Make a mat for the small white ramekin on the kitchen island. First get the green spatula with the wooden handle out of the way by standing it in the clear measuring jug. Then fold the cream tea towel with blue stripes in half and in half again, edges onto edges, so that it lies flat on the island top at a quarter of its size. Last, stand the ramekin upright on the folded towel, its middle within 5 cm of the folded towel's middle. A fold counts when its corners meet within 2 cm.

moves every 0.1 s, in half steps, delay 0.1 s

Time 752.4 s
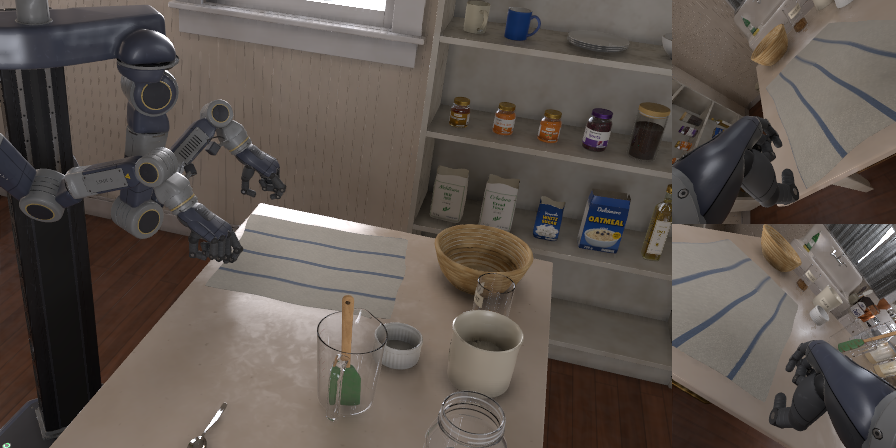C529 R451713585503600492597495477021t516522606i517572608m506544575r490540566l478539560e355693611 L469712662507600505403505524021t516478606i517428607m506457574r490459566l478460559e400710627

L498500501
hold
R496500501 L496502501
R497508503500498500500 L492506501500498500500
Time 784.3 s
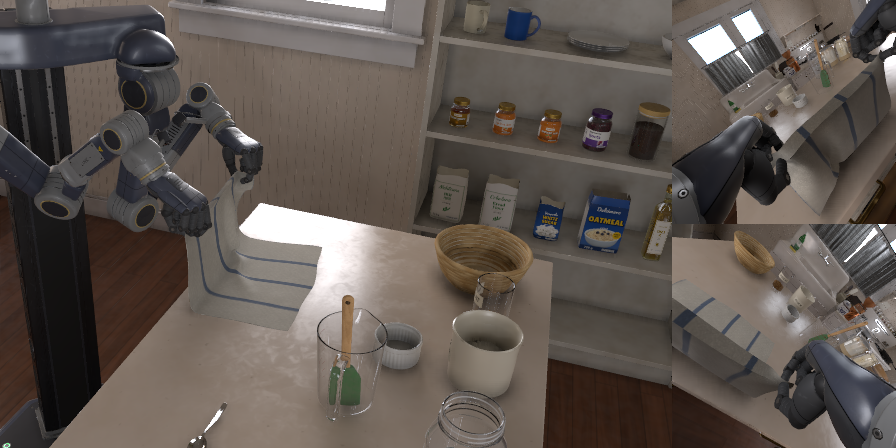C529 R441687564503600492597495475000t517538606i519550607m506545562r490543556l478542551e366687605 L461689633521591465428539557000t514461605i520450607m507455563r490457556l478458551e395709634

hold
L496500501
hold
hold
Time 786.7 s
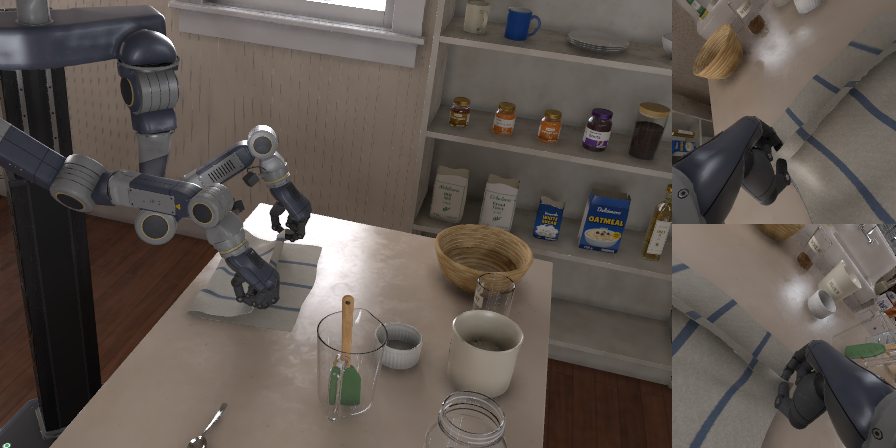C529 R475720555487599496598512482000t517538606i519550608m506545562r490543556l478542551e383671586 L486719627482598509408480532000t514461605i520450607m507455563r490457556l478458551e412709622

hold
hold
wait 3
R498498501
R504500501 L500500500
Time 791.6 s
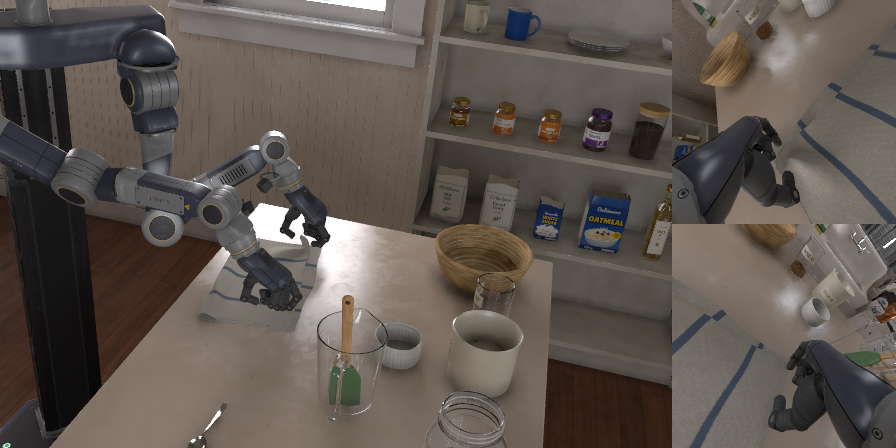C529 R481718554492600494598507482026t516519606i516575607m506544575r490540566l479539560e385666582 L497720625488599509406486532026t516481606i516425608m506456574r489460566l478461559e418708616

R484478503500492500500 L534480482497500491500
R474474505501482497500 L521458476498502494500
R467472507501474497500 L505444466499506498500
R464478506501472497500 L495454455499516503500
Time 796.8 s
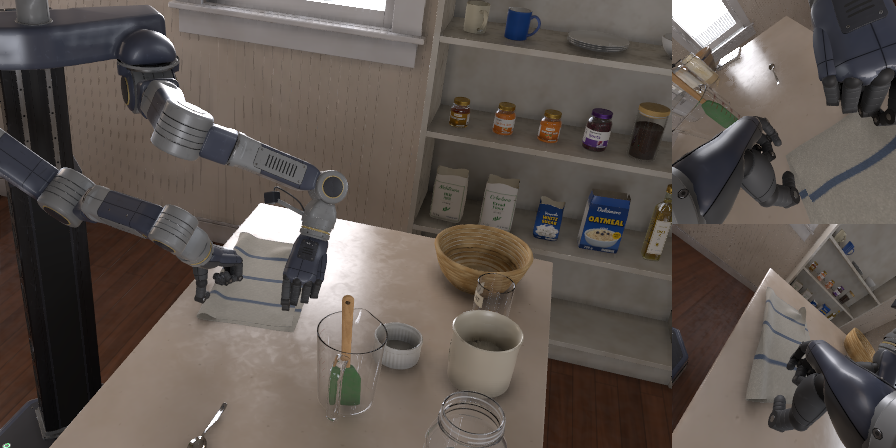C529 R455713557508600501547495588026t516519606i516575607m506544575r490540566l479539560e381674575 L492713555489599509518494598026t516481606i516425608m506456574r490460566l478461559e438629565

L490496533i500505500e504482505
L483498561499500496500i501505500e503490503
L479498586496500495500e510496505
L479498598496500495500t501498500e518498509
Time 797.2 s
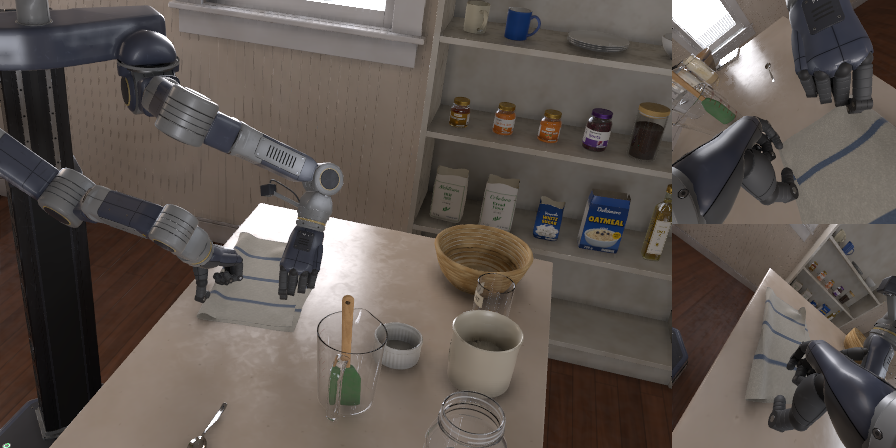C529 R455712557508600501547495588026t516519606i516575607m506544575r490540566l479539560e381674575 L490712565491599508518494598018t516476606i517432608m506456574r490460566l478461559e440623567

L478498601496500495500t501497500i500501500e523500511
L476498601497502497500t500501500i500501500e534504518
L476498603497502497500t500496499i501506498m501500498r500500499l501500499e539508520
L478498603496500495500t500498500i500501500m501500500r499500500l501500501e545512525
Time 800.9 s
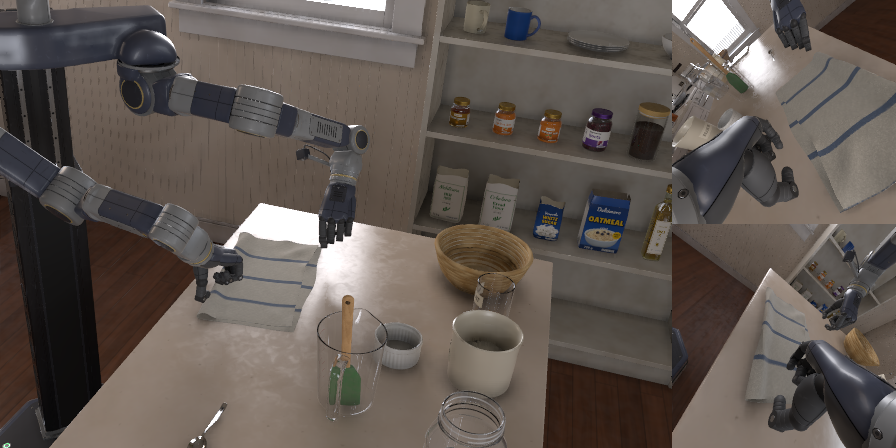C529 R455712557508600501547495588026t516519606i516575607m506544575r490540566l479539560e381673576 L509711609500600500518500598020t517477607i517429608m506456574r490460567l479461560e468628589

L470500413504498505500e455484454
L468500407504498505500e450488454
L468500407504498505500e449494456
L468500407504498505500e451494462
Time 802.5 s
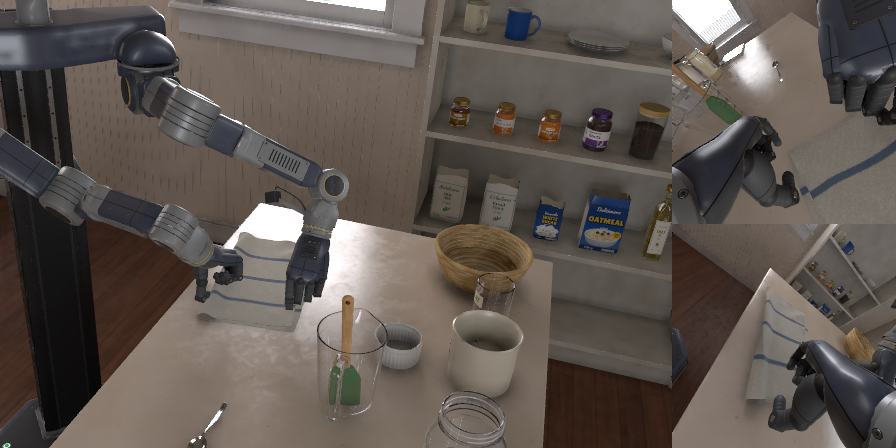C529 R455712557508600501547495588026t516519606i516575607m506544575r490540566l479539560e381673576 L493713555489599508515493599026t516481607i516425608m506456574r490460567l479461560e441624567

R497530499500494500500 L475530489500498500500
R499540496499492498500 L469542485
R497546497 L475546489e492522494
R496544501500498500500 L486544496e502522499
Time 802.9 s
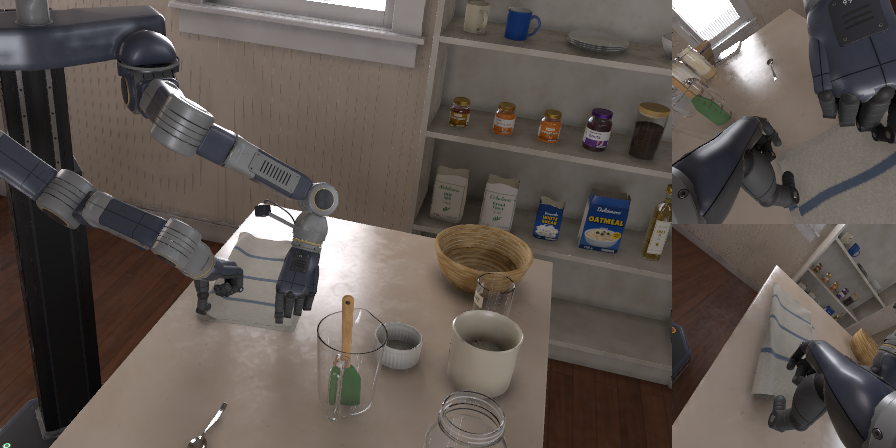C529 R456720557509600501543495590026t516519606i516575607m506544575r490540566l479539560e381674573 L488720553488599508514493599026t516481607i516425608m506456574r490460567l479461560e438628565

R498536501 L494536500e507520502
R498524501 L498524501
R496514501 L498514501
R496510501 L497510503
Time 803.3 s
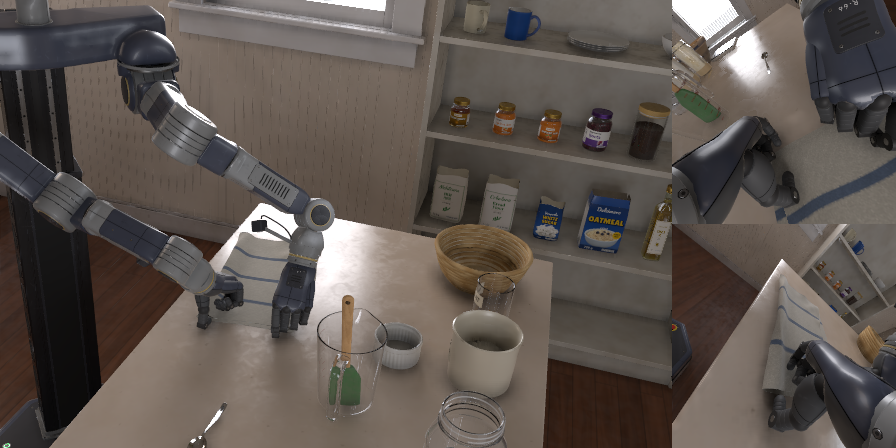C529 R456727556508600501543495590026t516519606i516575607m506544575r490540566l479539560e380674571 L487727552488599508514494599026t516481607i516425607m506456574r490460567l479461560e439632565

hold
L499510503502500499500
Rt500499501
Lt500501500
Rt501503501i501496501 Lt501496500i500503502
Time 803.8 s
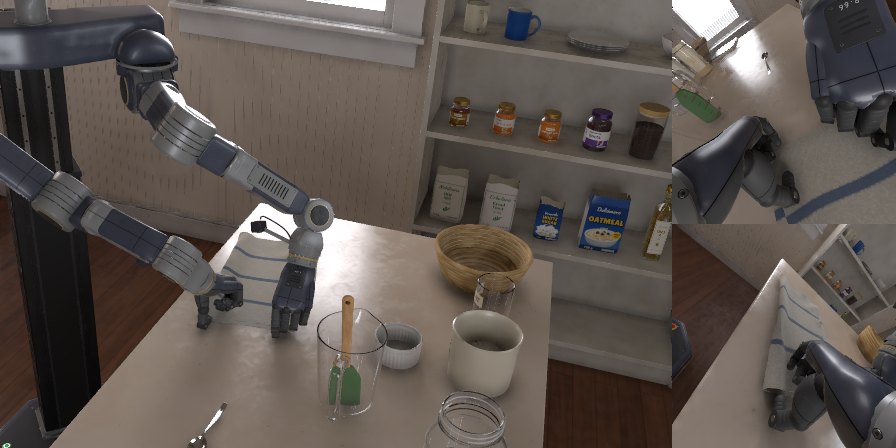C529 R456727556509600501543495590026t516519606i516576607m506544575r490540566l479539560e380674571 L487728552489599508514494599026t516481606i516425606m506456574r490460567l479461560e440632565

R497508503t501504500 L498506505i500504501
R498508505i501495500 L499506509
R499508509i500495500 L499506511t500498500i500504501
R499508509 L500506513t500498500i500504501
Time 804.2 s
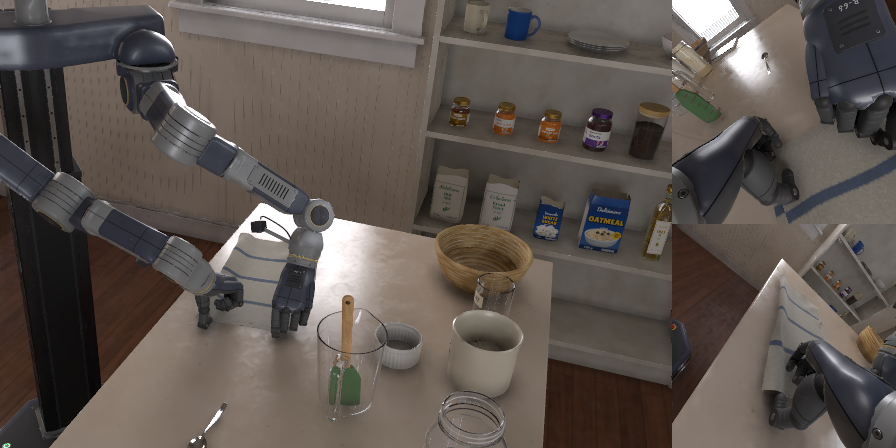C529 R456728557509600501543495590021t516521606i517571607m506544575r490540566l479539560e380674571 L487728552489599507514494599021t517478606i517428606m506456574r490460567l479461560e440632565

R498506507i500496501 L500504513i500504501
R498506507t500497501i500496501 L499504511t500497501i500504501
R499508509i500496501 L499504511i500504501
R499508509i501496501 L499506511t500497500i500504501
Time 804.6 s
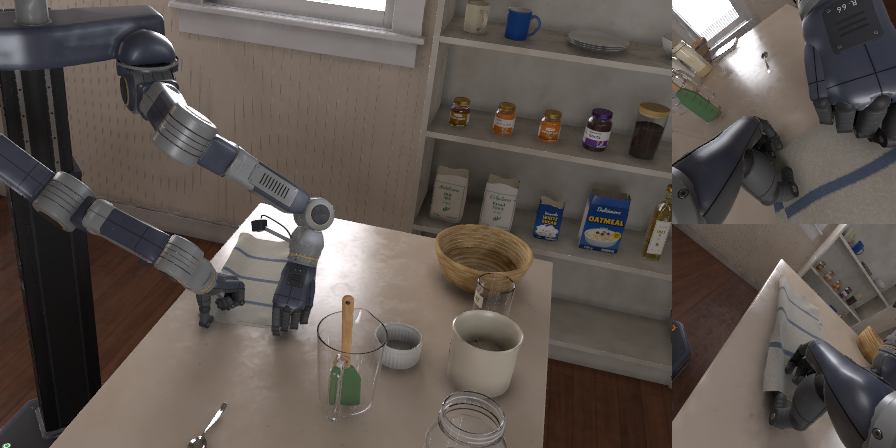C529 R456728558509600501543495590020t516520606i517566607m506544575r490540566l479539560e380674572 L488727553489599508514494599016t517475606i517432607m506456574r490460567l479461560e440632565

R498506507i501496501 L499506511t500497500i500504501
R498508507i501496500 L500506513t500497500i500505500
R499508509i500495500 L500506513t500497500
R499506509 L500506513t500497500i500505500
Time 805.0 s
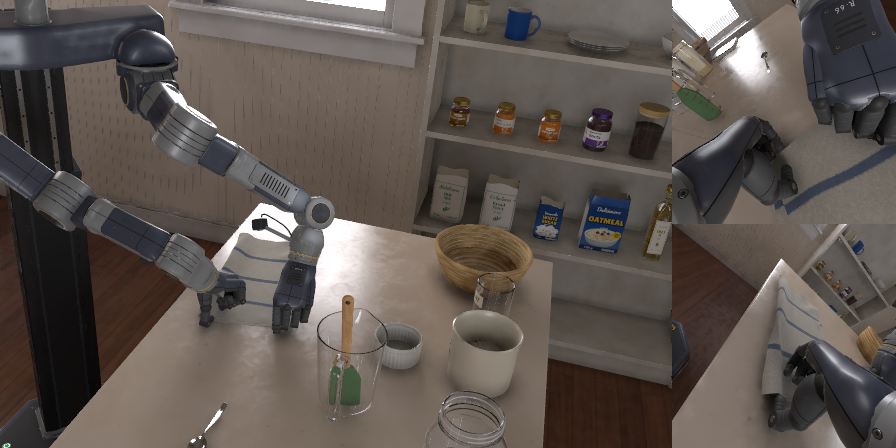C529 R457727558509600501543495590019t516518606i518562607m506544575r490540566l479539560e380674572 L488727554489599508514494599012t517472606i517434607m506456574r490460567l479461560e440632566

R499506509i500496501 L500506513t500497500
R499508509t500501500i500496501 L500504513t500497500
R499508509i500496501 L500506513t500502500i501505500
R499506509t501506499i501497499m500500499r500500499 L499506511
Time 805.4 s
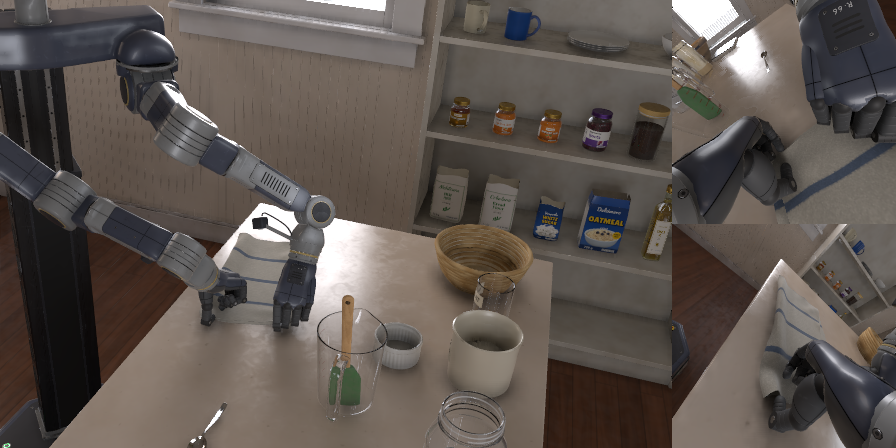C529 R457727559509600501543495590018t516518607i518558607m506544575r490540566l479539560e380674572 L488727555489599508514494599009t517470606i518436608m506456574r490460567l479461560e440632566

Rt502516496i502489494m500500497r500500497l500500498 Li501505500
Rt503524492i504482488l500500497 Li500505500
Rt503523491i504482488m500500497r500500497
R497502503t503518492i503486493m500500497r500500497l501500497 Li500505500
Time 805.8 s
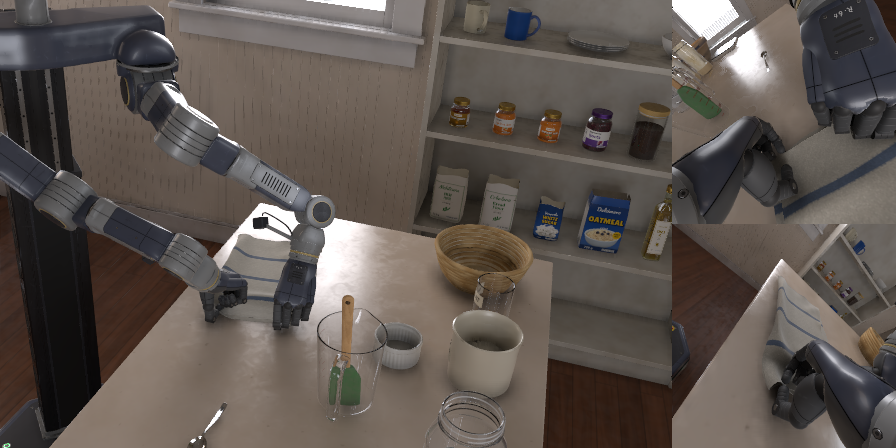C529 R457728560508600501543495590000t517533604i521547601m507543572r490540564l479539557e380674573 L488727556489599508514494599010t518473606i518440607m506456574r490460567l479461560e440632566

R497504503t503517492m500500497r500500497
Rt504519490i503485492m500500497r500500497l501501498 Li500505500
R496508501t504522488i504483489m500500497r500500497l500500498
Rt504522486i504482487m500500497l500500498 Li500505500
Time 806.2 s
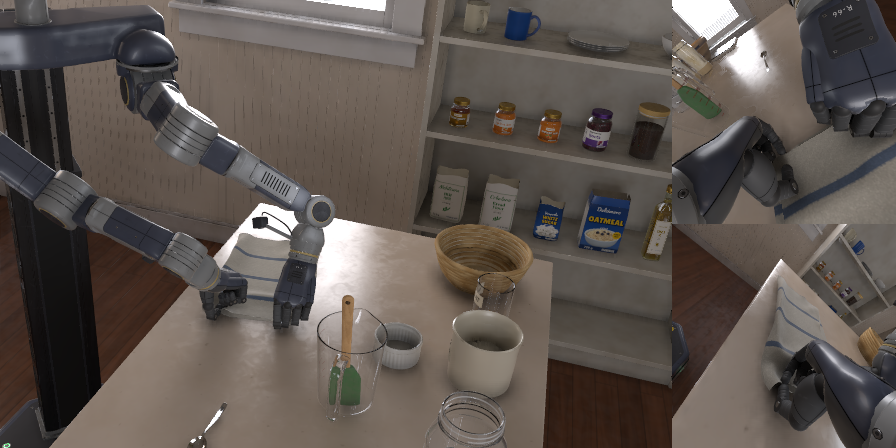C529 R457728560509600501543495590000t516534606i520547604m507544568r491540560l480540555e380674573 L488727556489599508514494599009t518473606i518442608m506456574r490460567l479461560e440632566

Rt504523485m500500497r500501497l500500498 Li501505500
Rm500500497l500501498 Li501505500
Rm500501498 Li501505500
Rt505523484m500501498r499501499l500501499 Lt500494498i501505497r500500499
L500504506t501485494i503513491m500500497r500500497l500500498
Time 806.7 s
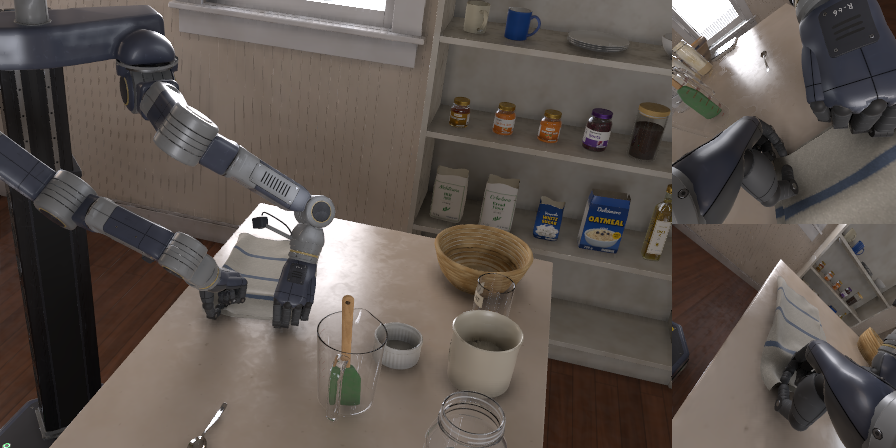C529 R457727560508600501543495590000t516535607i520547605m507544564r491541557l479540552e380674573 L488727556489599508514494599007t518473607i519445608m506456574r490460567l479461560e440632566

Rr499501499l500501499 Lt502477489i504519485
Rr500502499 Lt502479489i504519486m500500497r500500497l501500497
L498502501t502484493i504516488m500500497r500500497
Li504517488m500500497r500500497l501499498
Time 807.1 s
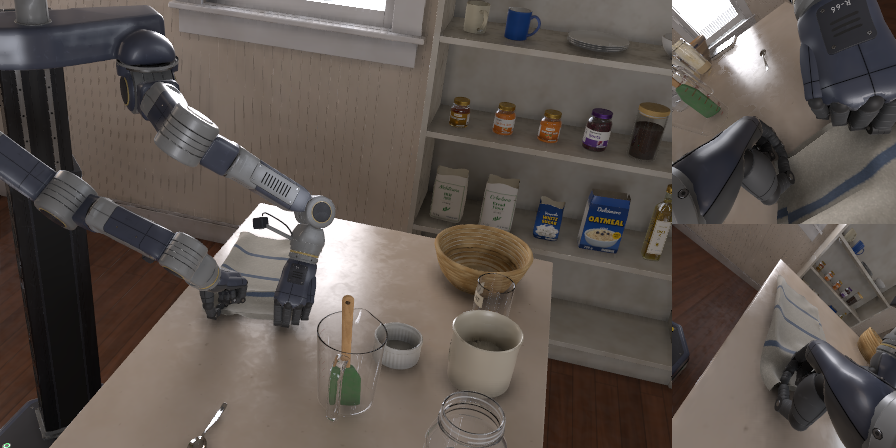C529 R458727560508600501543495590000t516535607i520547605m507545563r490542556l478541551e380674573 L488728557489599508514493599000t518462602i520451606m507456571r490460563l479461557e441633566

L498504501t502482490i504519484m500500497r500500497l500500498
Rt505523484 Lt502481489i505520483m500500497r500500497l500500498
Lt502480488i505520482m500500497l500500498
Rt505520486 Lm500500497r500499497l500499498
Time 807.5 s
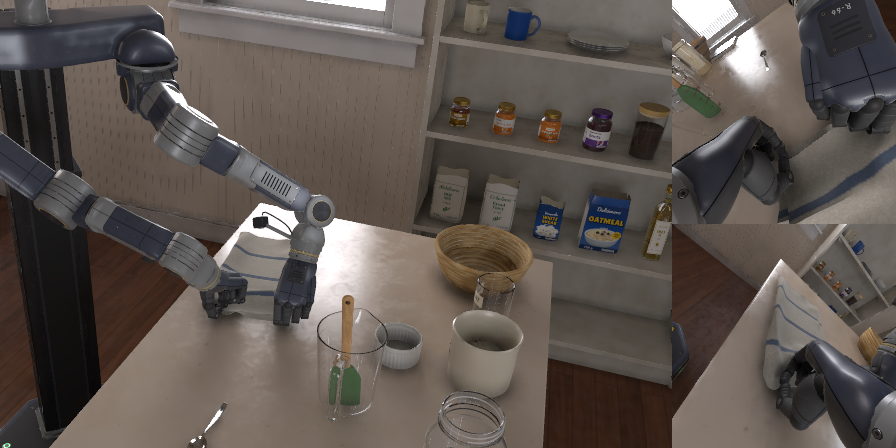C529 R458728561509600502543495590000t515538605i520545605m507545563r490543556l478541551e380674572 L488728556489599508514494599000t518461604i520452607m507456567r490460560l479460555e441633566

Lt503480487m500500497l500499498
Rt506519488 Lm500499498l500499498
Ri503487489 Lm500499498r499499499
Rt508516491i502490492 Ll500499499
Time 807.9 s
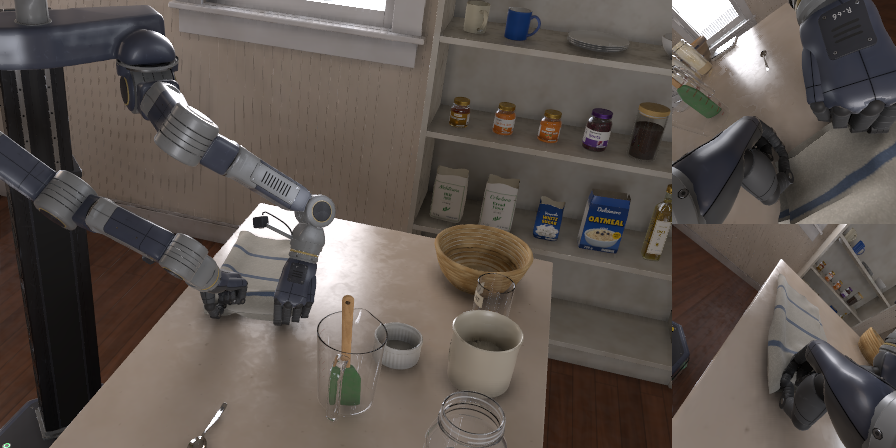C529 R457728561508600501543495590000t512541602i522540601m507545563r490543556l478541551e380674572 L488728556489599508514494599000t518461604i520452607m507456564r490459557l478459552e441633566

Lr500498499
R497498503 L499500504
R498488507 L498490507
R499474511 L500474513
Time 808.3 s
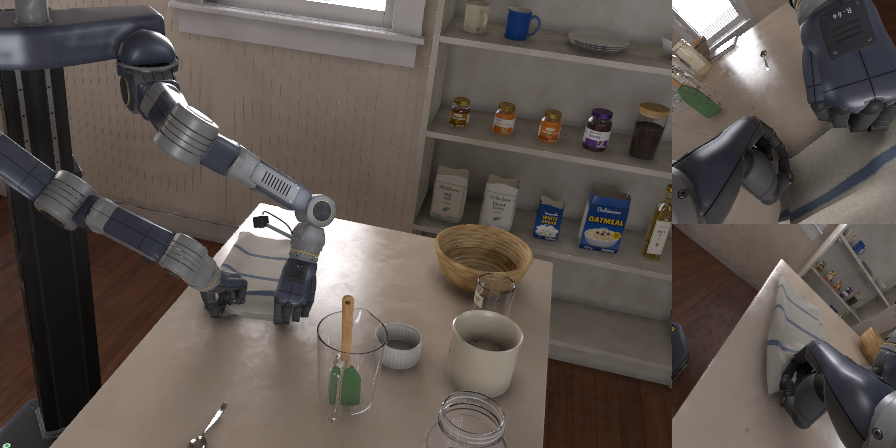C529 R457728561508600501543495590000t512543602i521539601m507545563r490543556l478541551e380674573 L488727557489599508514493599000t518461604i520451608m507455562r490457556l478458551e441632566

R499458515 L500458517t503481488i505519482
R498456518 L497454516t502485491i504516486m500499499r499499499l500500499
R496470514 L496468512t501489495i503513490r499499498e501482502
Lt501491496i503511492r499499499e503488503
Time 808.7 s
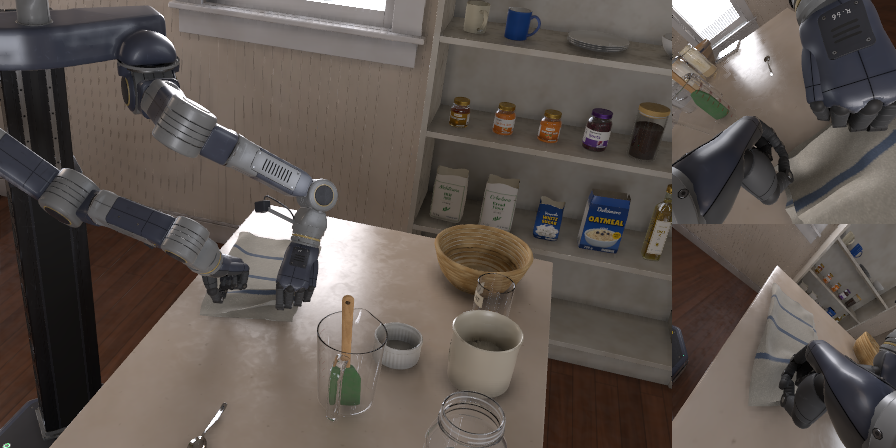C529 R458720564508600501543495590000t512543602i521539601m507545563r490543556l478541551e381674576 L488719560489599508514493599000t518461605i520451608m507454562r490457555l478458551e439628566

R497498499t507507497i500499500m500500501r500500501l500500501 Li503511491
Rm500500502r500499501 Lm500501501
Rt507506498i500500499m500501500r500500499l500501500 Lr500500501
Rt506502499i500502501m500501497r499501498l500501498
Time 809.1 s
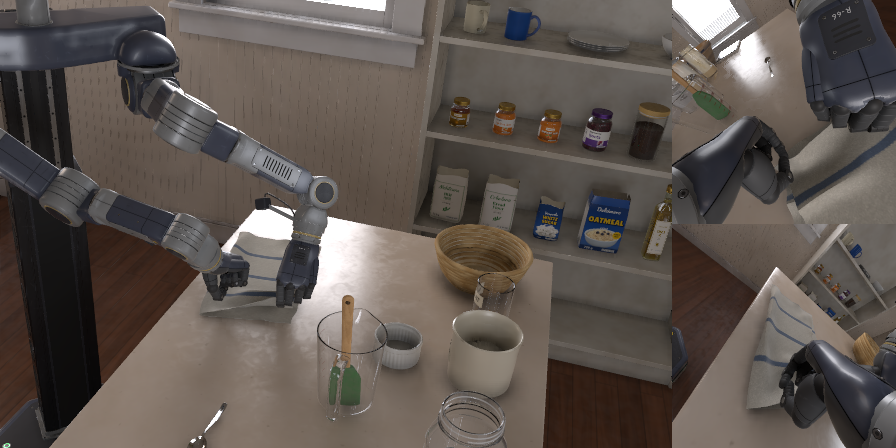C529 R458720564508600501543495590000t512542603i521541603m507545564r490543557l478541551e381674577 L489719560489599508514493599000t518461605i519451608m507455562r489456555l478458550e440626566

Rt505499500i500505502 Ll501500501
Rt505496501i500507503m500501497r500501498l500501498
Rt505493503i500508504r500501499l500500499
Ri501508504m500499503r500499502l501499502
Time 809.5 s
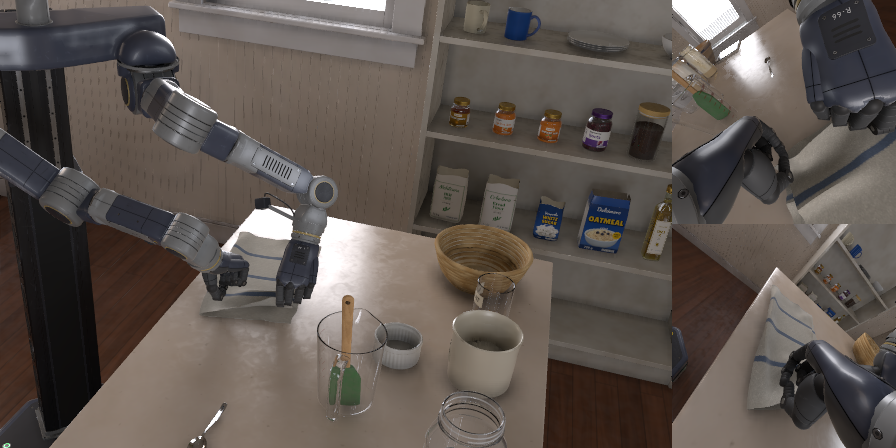C529 R458720564508600501543495590000t511541603i521545604m507546560r490544554l478543549e381674577 L489719560489599508514493599000t518461605i519451608m507455562r490456556l478458551e440626566

Rt504496502i501504502m500498506r500498504l501498504
R496496499t501498500i500502500
R495496498502500499500t500493501i499508501m499499506r500499504 L496496501
R493496492505500496500t500489500i498518501m499499507r500499507l500499504
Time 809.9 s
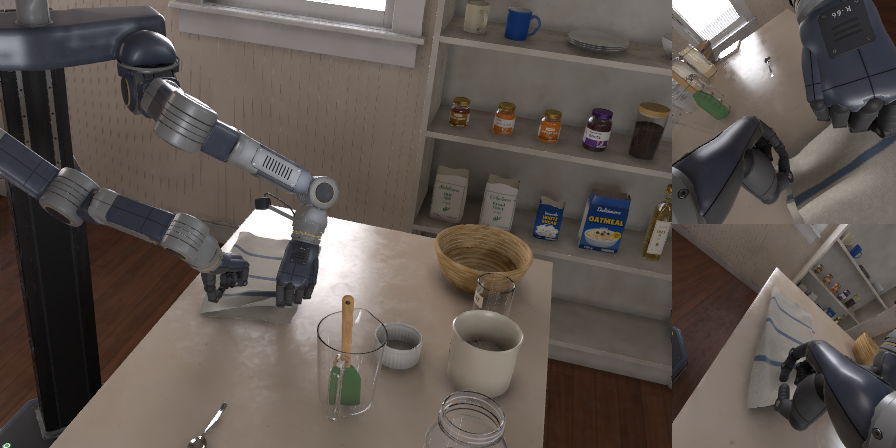C529 R458719564508600502543495590000t516535605i521552607m507544566r490542558l478541552e381674577 L489719560489599508514493599000t518461605i519451608m507455562r490456556l478458551e440626566

R489492487509500495500t500487501i498520501m500499507r500499506 L496494499
R488490483509500495500i498513500m500500505r500500503l501498504 L495494498
R490490482511498494500i497505500r500500502l501499503 L495494498
R488494483511498494500t500499500 L494492500
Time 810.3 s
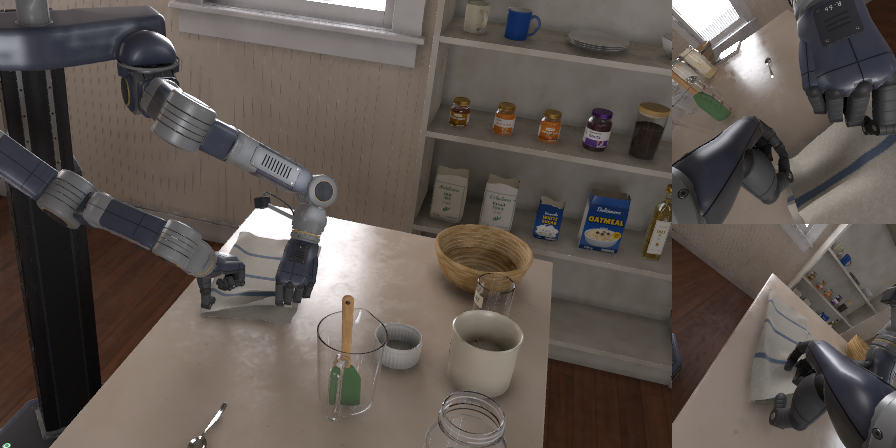C529 R457718561512599508542488590022t516521606i519573608m506543574r490541564l479539557e380675575 L488718560489599508514493599000t518461605i519451608m507455562r490456556l478458551e439626566

R488498485511500494500t500501500l500500502 L493490498
R490508489509500497500r500499501 L495490498
R495518498 L495492498
R498522501 L493492498
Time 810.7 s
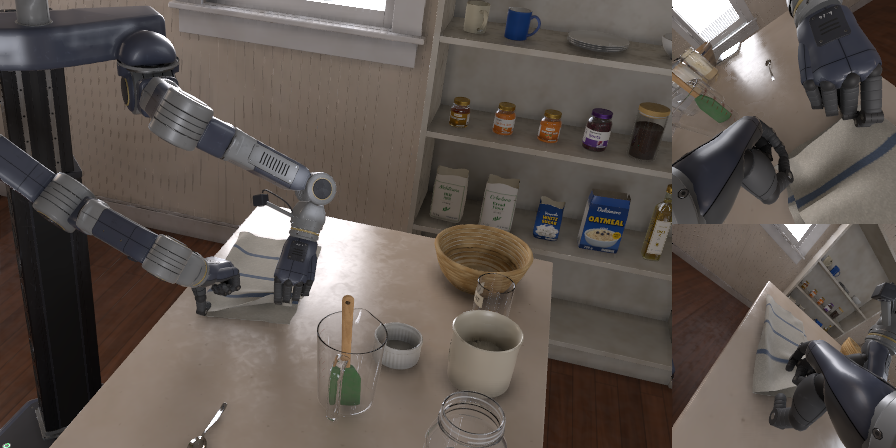C529 R455719558515598516541480589022t516521606i517573608m506543574r490540566l478539559e380674571 L488716559489599508514493599000t518461605i519451608m507455562r490456556l478458551e438625565

R497522503 L494492500
R498518505 L496494499
R497512503 L496496499
R496506501 L496496499
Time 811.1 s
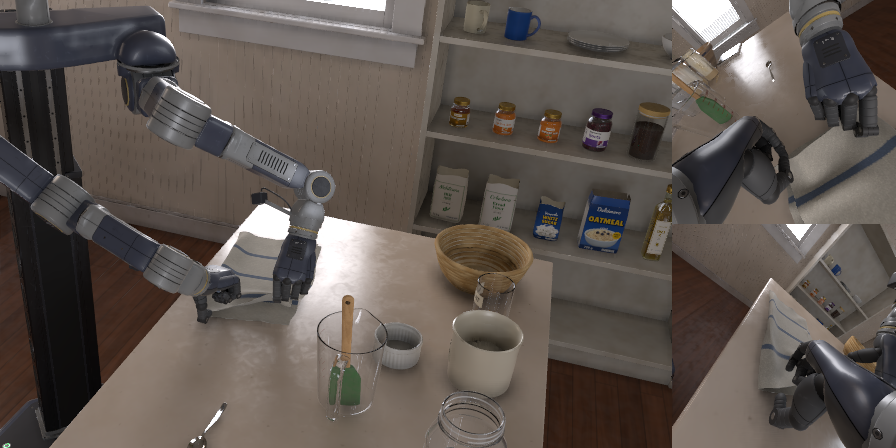C529 R455724558515598516541480589022t516521606i517573608m506543574r490540566l478539559e379675570 L487715559489599508514493599000t518461605i519451608m507455562r490456556l478458551e437624565

hold
hold
hold
R497500503 L498494501
R499500503498500501500 L497490499
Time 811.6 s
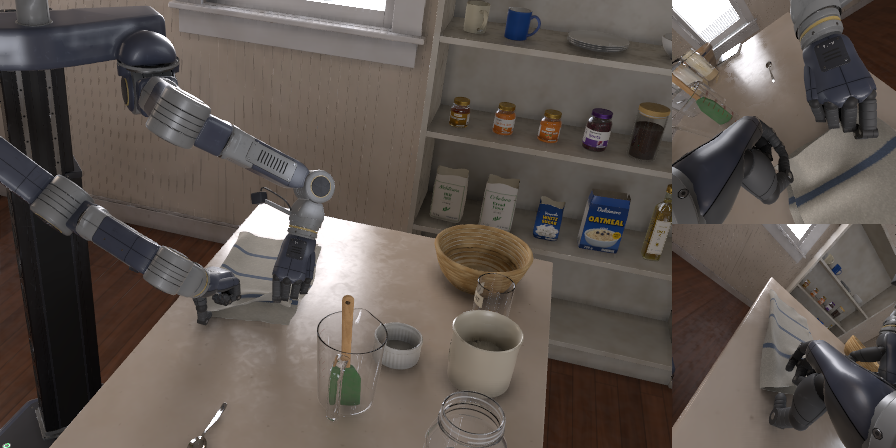C529 R455724558515598515541480589022t516521606i517573608m506543574r490540566l478539559e379675570 L487715558489599508514493599000t518461605i519451608m507455562r490456556l478458551e437624565

R499502503494500502500 L496484499
R498502501492502503500 L496478499
R499502503492502503500 L496476499
R499502503492500503500 L496476499
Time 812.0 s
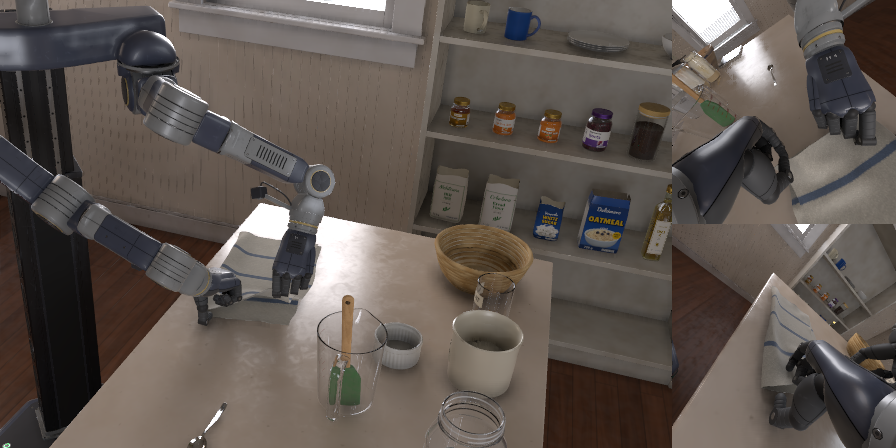C529 R456725558513598511542484589022t516521606i517573608m506543574r490540566l478539559e379675570 L487711558489599508514493599000t518461605i519451608m507455562r490456556l478458551e436622565

R498502501494500502500 L496482499e499486503
R498500501496500501500 L497488499
R496500501
hold
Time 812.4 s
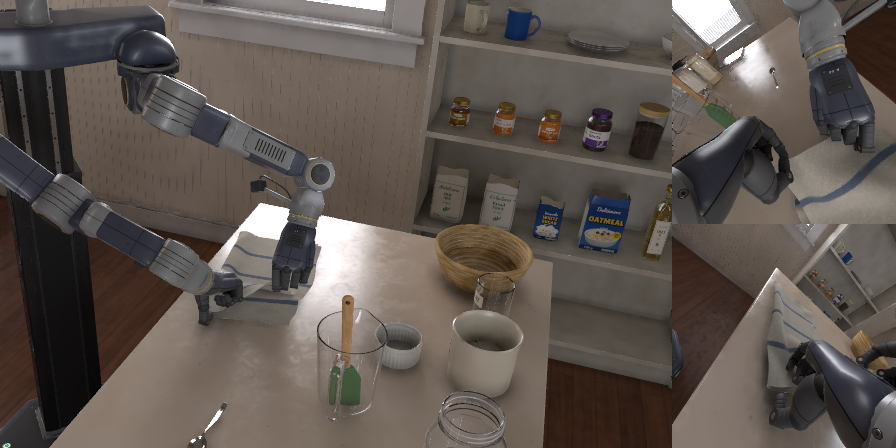C529 R456726558511599508542488590022t516521606i517573608m506543574r490540566l478539559e379675571 L486708558489599508514493599000t518461605i519451608m507455562r490456556l478458551e435619565

L496498501
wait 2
R501498502t501504500i500495500
R504498505t501505500
R504498505i501495500
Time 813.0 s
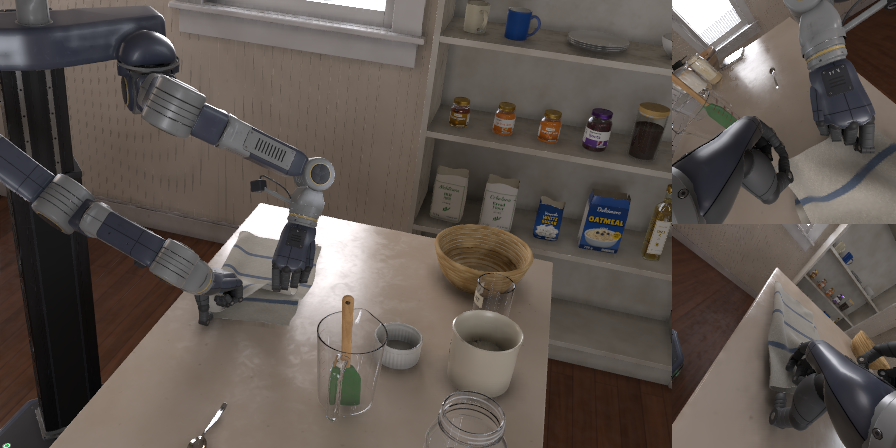C529 R456726558511599508542488590020t516522606i517572608m506543574r490540566l478539559e379675571 L486708558489599508514493599000t518461605i519451608m507455562r490456556l478458551e435619565

R502498506i501495500
R501498504t500501500i500495500
R500498506t500502500i500495500
R498496507t500503500i500495500
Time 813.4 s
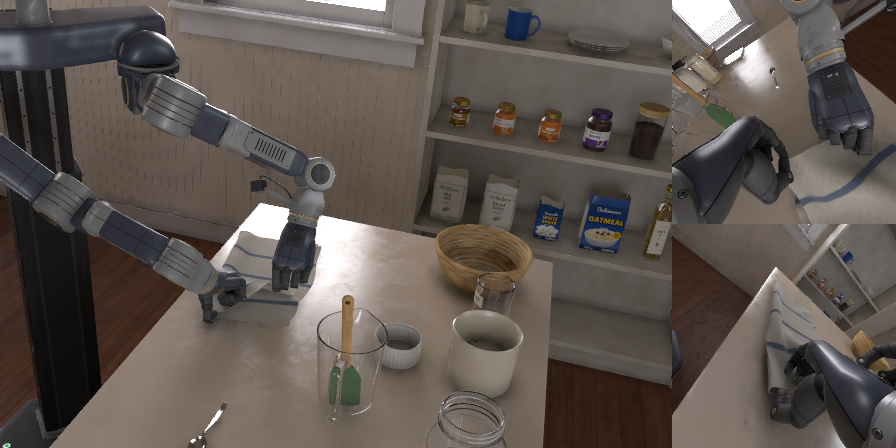C529 R458726559511599508542488590013t517527606i518565608m506543574r490540566l478539559e380674571 L486708558489599508514493599000t518461605i519451608m507455562r490456556l478458551e435619565

R498496507t501504500i501494500
R500496506t501504500i501494500
R500496506t500504500i501494500
R498494507t500503500i501494500
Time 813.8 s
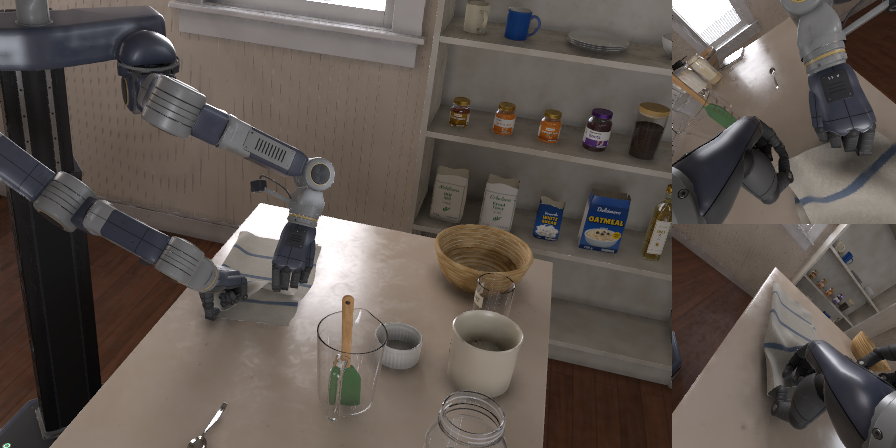C529 R458725560511599508542488590005t518531607i518558608m506543574r490540566l478539559e380674571 L486708558489599508514493599000t518461605i519451608m507455562r490456556l478458551e435619565

R498494505t500503500i501494499
R499496504t500504500i501494499
R500496506i501495498
Rt500504499
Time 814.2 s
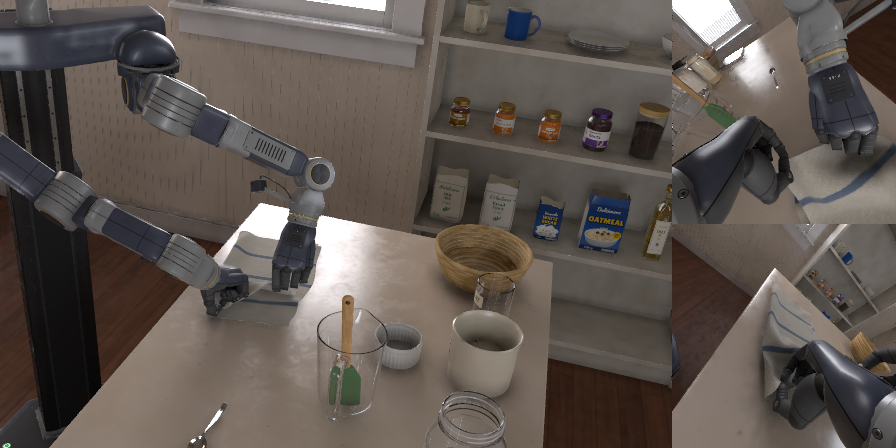C529 R459725561512599508542488590000t518534607i520552609m506543574r490540566l478539559e380674572 L486708558489599508514493599000t518461605i519451608m507455562r490456556l478458551e435619565

Rt500505499i500497498
Rt500505499
Rt500504497i500496497
Rt502513492i503488491m500500498r500500498l501501498
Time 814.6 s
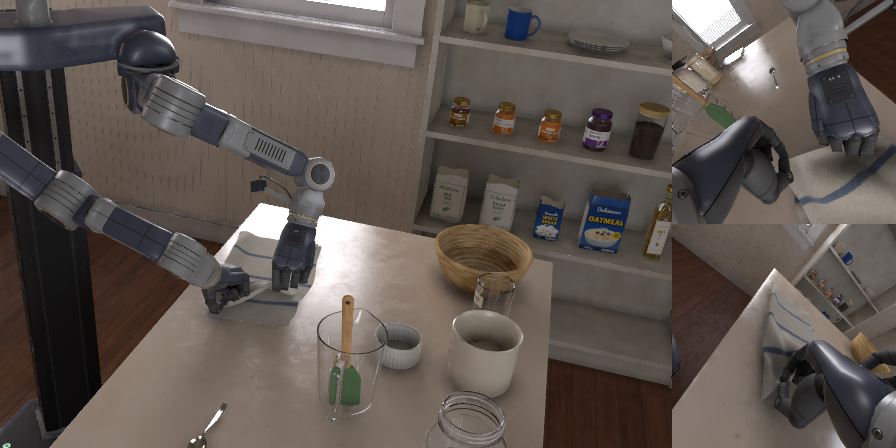C529 R459724562512599508542488590000t517537607i520550608m506543574r490540566l478539559e380674572 L486708558489599508514493599000t518461605i519451608m507455562r490456556l478458551e435619565

Rt503521486i504481485m500500497r500500497
Rt503523484i505479483m500500497r500500497l501500497
Ri505480483m500500497r500500497l500500498
Rm500500497r500500497l500500498
Rt503523483i505480482m500500497r500500497l500500498
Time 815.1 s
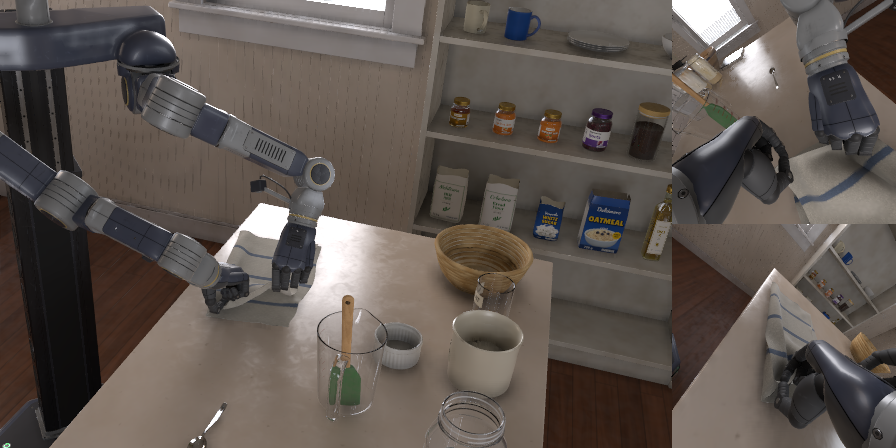C529 R459725562511599508542488590000t518538606i520549607m506544570r490540562l479539556e380674572 L486708558489599508514493599000t518461605i519451608m507455562r490456556l478458551e435619565

R494498500m500500497r500500497l501501498 L497504499
R493498498m500500497r500501497l501501498 L496510495
R490498495m500500497l500501498 L496520493
R485498493m500500497r500501498l500500498 L492530490
